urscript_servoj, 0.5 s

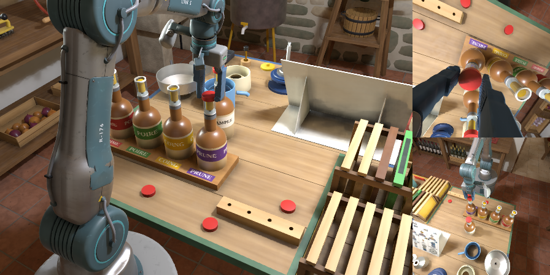R joints 24 16 97 5 67 -5, 506 -188 277, 3 8 -100, 36 93 8, 41. Torso joints 89. Base. Camera -410 -293 829, 79 9 -61, 8 -100 -4
servoj([0.4158, 0.2754, 1.6940, 0.0885, 1.1727, -0.0845])
rq_move(138)
set_torso([0.089])
set_base([0.000, 0.000, 0.0000])

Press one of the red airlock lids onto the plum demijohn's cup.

servoj([0.4155, 0.2807, 1.7008, 0.0892, 1.1621, -0.0853])
rq_move(143)
set_base([0.000, 0.000, 0.0003])
